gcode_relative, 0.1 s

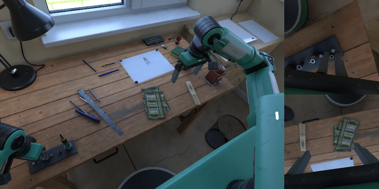R 441 -238 229, 0 0 -100, 0 100 0, 110. L 445 397 24, 0 0 -100, 58 82 0, 16. Base. Camera 158 205 699, 46 -39 -80, -48 -87 14

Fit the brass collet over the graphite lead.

G4 P0
